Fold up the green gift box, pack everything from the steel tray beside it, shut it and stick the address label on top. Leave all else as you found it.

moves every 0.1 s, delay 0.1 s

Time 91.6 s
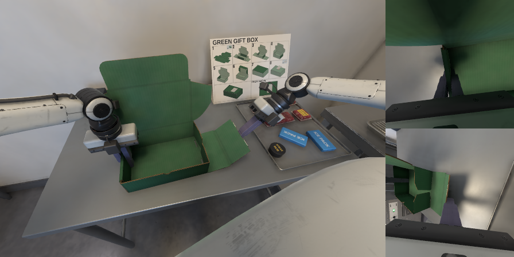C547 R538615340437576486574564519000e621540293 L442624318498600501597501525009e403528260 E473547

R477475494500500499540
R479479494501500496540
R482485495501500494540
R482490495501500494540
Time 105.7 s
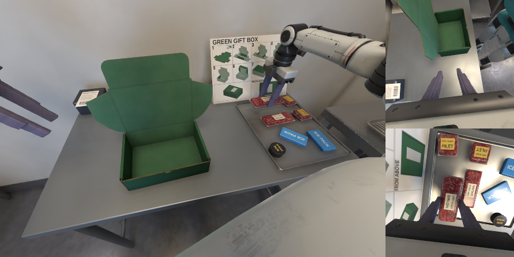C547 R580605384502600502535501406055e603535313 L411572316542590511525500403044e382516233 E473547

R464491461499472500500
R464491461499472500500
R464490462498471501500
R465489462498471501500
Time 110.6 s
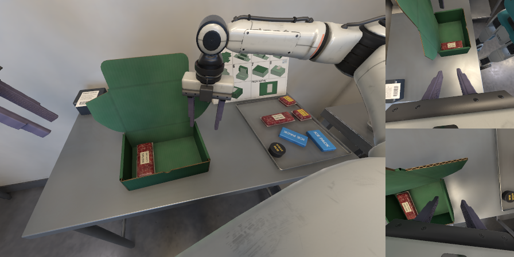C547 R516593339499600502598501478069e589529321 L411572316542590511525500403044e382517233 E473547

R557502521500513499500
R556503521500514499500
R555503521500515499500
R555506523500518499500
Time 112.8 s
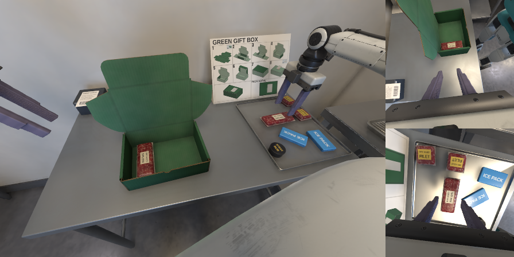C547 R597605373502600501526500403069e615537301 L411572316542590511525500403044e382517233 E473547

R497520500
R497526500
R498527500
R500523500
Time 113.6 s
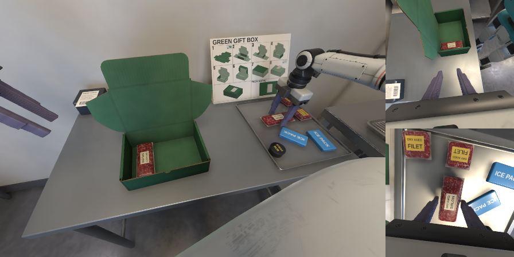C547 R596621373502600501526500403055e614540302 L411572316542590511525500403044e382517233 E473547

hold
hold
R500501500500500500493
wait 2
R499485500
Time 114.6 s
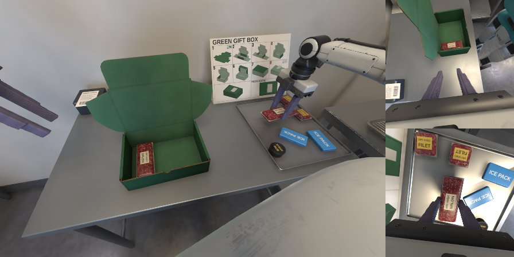C547 R591610371502600502535501406055e616538301 L411572316542590511525500403044e382517233 E473547

R454485478500473500500
R452487476499472500500
R451487475499472500500e494494507 Le500500500
R452488475499472501500
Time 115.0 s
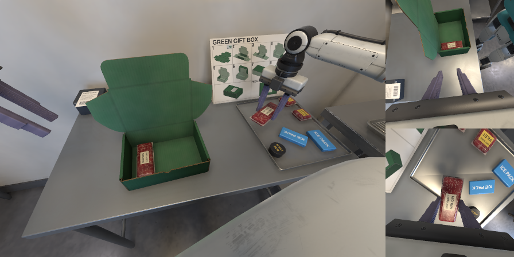C547 R569602360502600502573500432055e615536301 L411572316542590511525500403044e382517233 E473547

R454489476499472501500
R455490476499472500500
R454489477500472500500
R449491477500476501500
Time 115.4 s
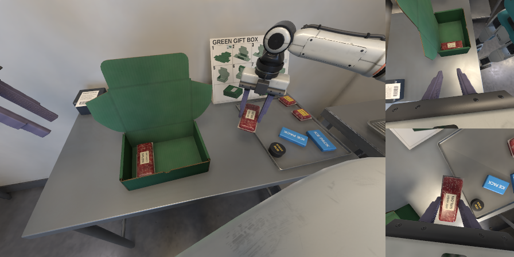C547 R548597349501600503595500469055e610535307 L411572316542590511525500403044e382517233 E473547

R445494477499480501500e471491524
R442497479499485500500e465488526
R442498480500488500500
R442499480500489501500
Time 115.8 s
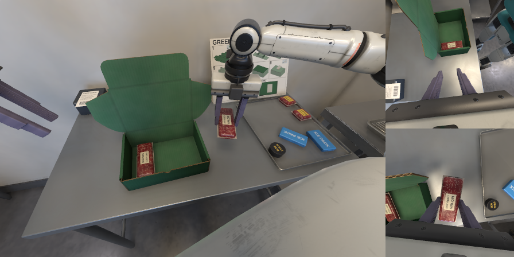C547 R523596340501600502600500494055e594530318 L411572316542590511525500403044e383516233 E473547

R442499481500489501500
R442499481500490501500
R442499482500490501500e448493514
R442499481500489501500
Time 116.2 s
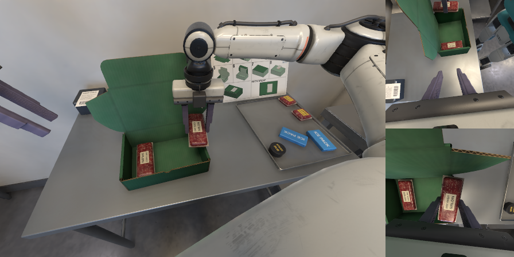C547 R497596332500600502599500510055e572528327 L411571316542590511525500403044e383516233 E473547

R445502481500489501500
R455517484500491501500
R466533489501494501500
R482544495501497501500
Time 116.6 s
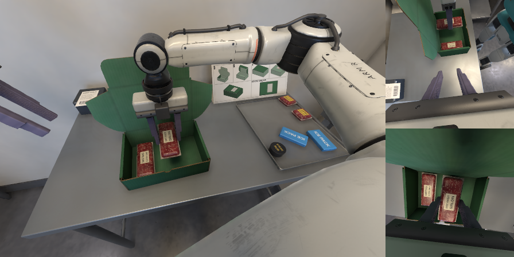C547 R479601325500600502597500523055e555529329 L411571316542590511525500403044e383516233 E473547

R496547499500499501500e495522501
R502539501e500516501
R502528501500500500514
R501515501500500500506
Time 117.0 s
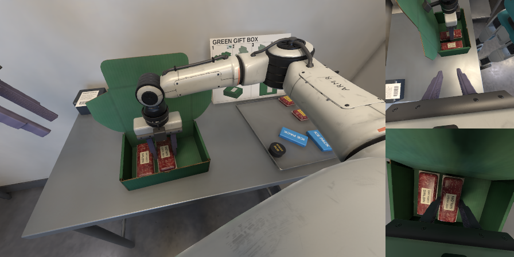C547 R476620325499600502597500525055e549539329 L411571316542590511525500403044e382516233 E473547

R500505501
R501502501
hold
hold
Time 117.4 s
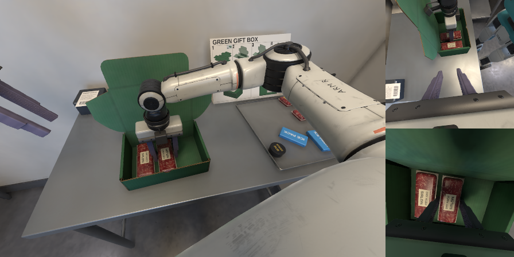C547 R476622325499600502597501525061e549540329 L411571316542590511525500403044e382516233 E473547

hold
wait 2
R501484500
R501467501
R501455502
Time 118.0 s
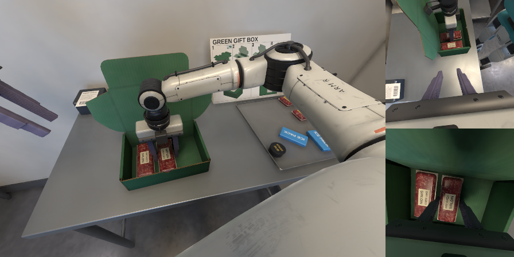C547 R476617325499600502597501525061e550537329 L411571316542590511525500403044e383516233 E473547

R503450502500501500512
R516453506500504500500e517474498
R531464511500509499500e531480498
R545481516500513499500e543493497
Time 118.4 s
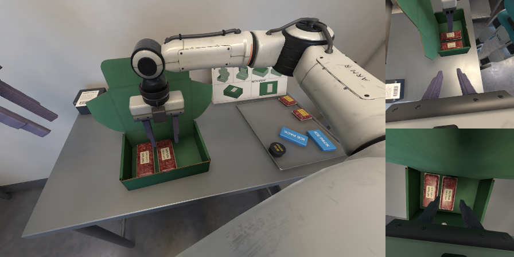C547 R481596327498600503598501520074e559527328 L411571316542590511525500403044e383516233 E473547

R554495520499516500500e551501494
R558501522499516500500e555503489
R557500522500516499500
R556500521500517499500
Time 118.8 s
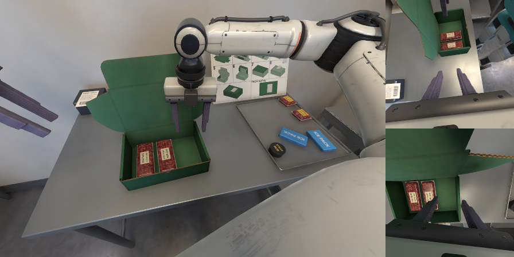C547 R505594336499600502600502497073e582528324 L411571316542590511525500403044e382516233 E473547

R555500521500517499500
R556501520500516499500
R557501519500516499500
R556501519500517499500e534504476
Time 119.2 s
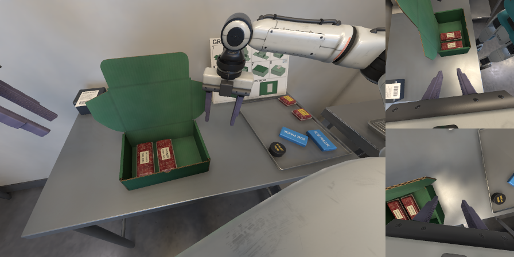C547 R527593343499600502597501474073e597531317 L411571316542590511525500403044e382516233 E473547

R555502519500518499500e530504476
R555504520500519499500e526506477
R556507521500521499500e521506479
R556508521500522499500
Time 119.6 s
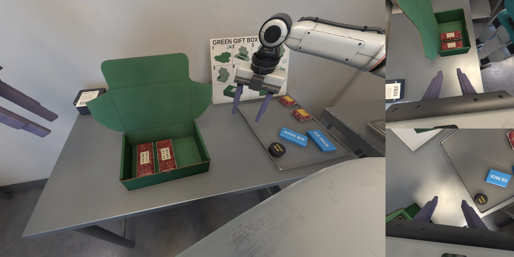C547 R555596353500600502584501445073e613534304 L411572316542590511525500403044e382517233 E473547

R555508520500522500500
R555507520501522500500
R555507521501522499500
R554508521500522499500
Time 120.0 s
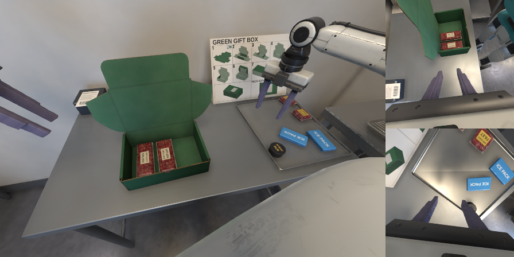C547 R579599362501600502561501420073e618537297 L411572316542590511525500403044e382517233 E473547

R553508521500521499500
R553507521500521499500
R554508521501522499500
R553508521501521499500
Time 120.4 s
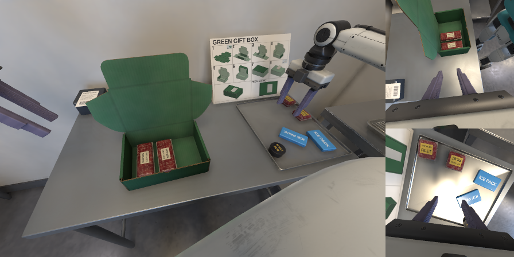C547 R603602370501600500531500405073e617537298 L411572316542590512525500403044e382517233 E473547

R551507520501520499500
R542505517501517499500e485497517
R531504513501512499500e484496516
R516502508501506499500
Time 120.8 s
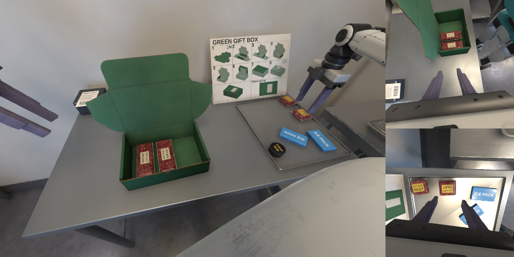C547 R622605377501600500505500400073e613537303 L411572316542590512525500403044e382517233 E473547

hold
R500499502
R500499501500500499500
hold
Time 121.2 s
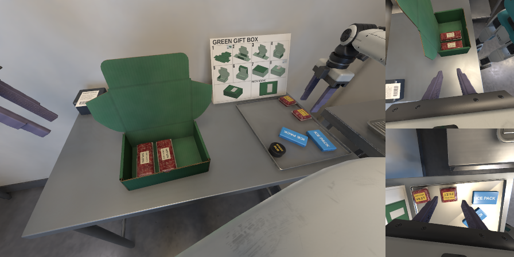C547 R626605379502600500500500400073e611536306 L411571316542590511525500403044e382517233 E473547

R499500500500499499506
R500501501500495498500
R501501502501491497500
R501500502501488496500
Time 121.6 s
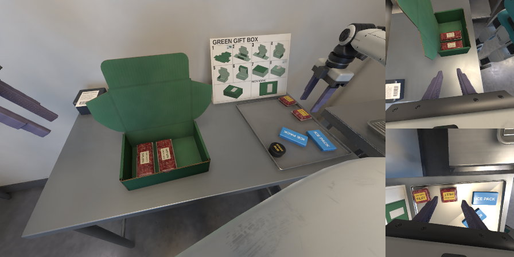C547 R626605379504600500503500400073e611536306 L411571316542590511525500403044e382517233 E473547

R502500502500486496500
R502500502500487496500
R500500502501490497500
R500500501501495498500
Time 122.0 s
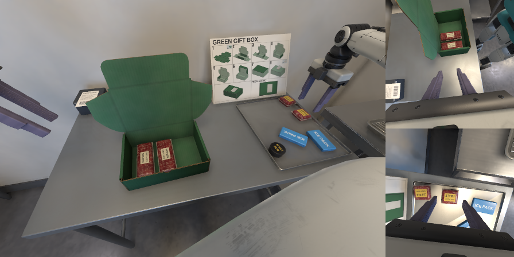C547 R627605380510599503524500403079e612536305 L411572316542590511525500403044e382517233 E473547

hold
hold
R500509499
R501519499
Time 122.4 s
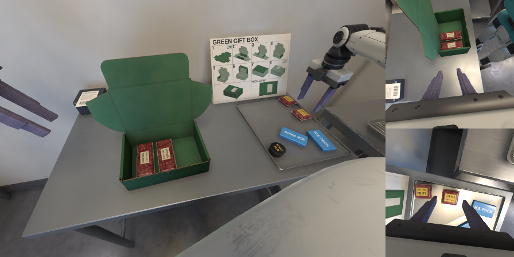C547 R627606381511599504526501404079e612537304 L411572316542590511525500403044e382517233 E473547

R501526499
R500527499
R500524499
R501518500500500501472
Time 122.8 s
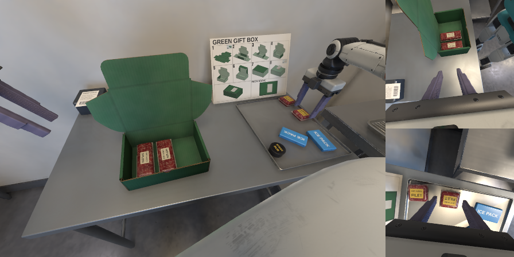C547 R627617380511599503526500404079e612540305 L411572316542590511525500403044e382517233 E473547

R500510500
R500504500500500500500
R500501500
hold
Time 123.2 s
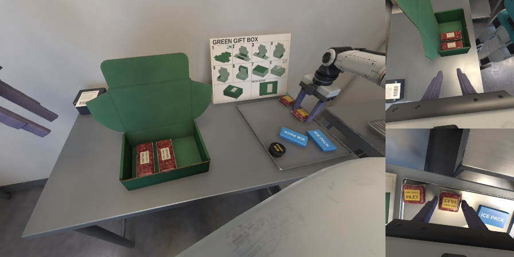C547 R627621380510599503526500404061e611541306 L411572316542590511525500403044e382517233 E473547

hold
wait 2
R500486500
R498471499500499500500
R484466494500494500500
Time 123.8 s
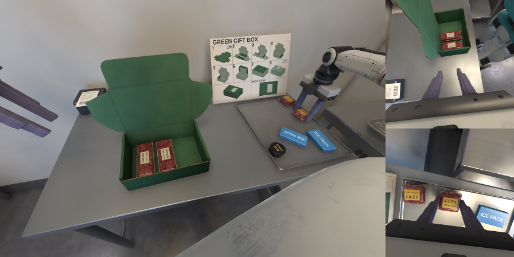C547 R627617380510599503527501404061e612539304 L411572316542590511525500403044e382517233 E473547

R468470487500488500500
R456479483499484500500
R449487480499481500500
R445491479499479501500
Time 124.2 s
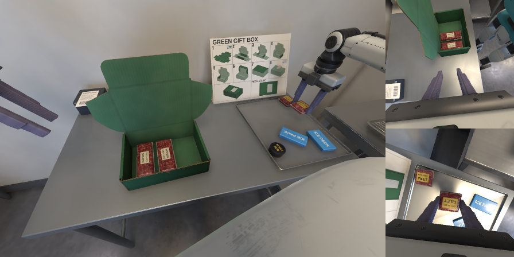C547 R612606374510599506545501411061e618538297 L411571316542590511525500403044e382517233 E473547

R446492478499479501500
R446492477499480501500
R446492477499480501500
R446493478499479501500
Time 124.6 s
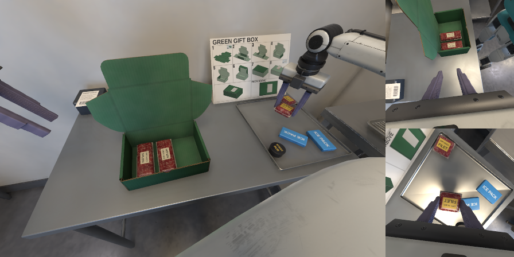C547 R589602365508599509570501429061e620538295 L411572316542590511525500403044e382517233 E473547

R446493478499479500500
R446493477499480500500e491494512 Le500500501
R447493477499480501500e489492514
R446492478499479501500
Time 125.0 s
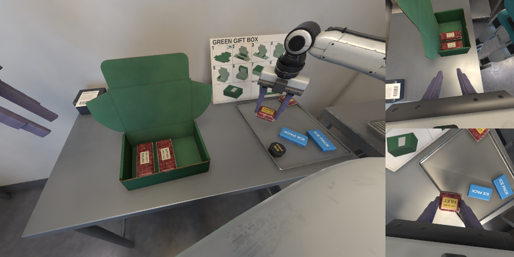C547 R566598355506599511589500454061e616536300 L411572316542590511525500403044e382517233 E473547

R446494479499480501500 L500500500
R446495481499481501500
R445496483500482500500
R443498485500484500500e465490528
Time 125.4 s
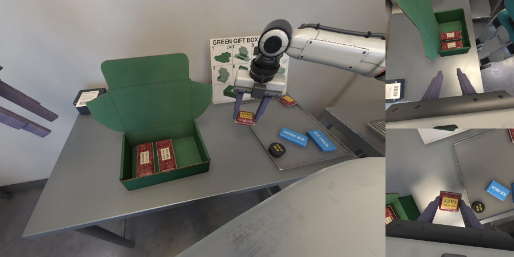C547 R542596347502599511598500482061e606533310 L411572316542590511525500403044e382517233 E473547

R441500487499486501500e459489528
R442500489499486501500e459491525
R444500489500486501500
R443500490501486501500
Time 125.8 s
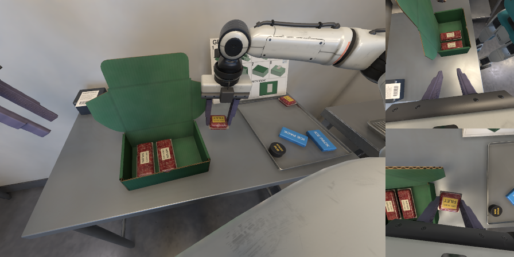C547 R519596342500599510600500502061e592529320 L411571316542590511525500403044e383516233 E473547

R444503490500486501500
R456518493500489501500
R471535496500493501500
R486546498e485517504
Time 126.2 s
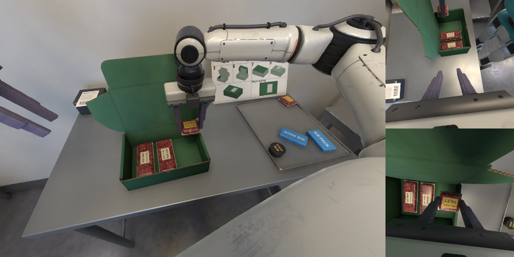C547 R495601338498599510597500523061e569532328 L411572316542590511525500403044e383517233 E473547

R495548500
R499539501
R501527501501500500514
R501514500501500500506
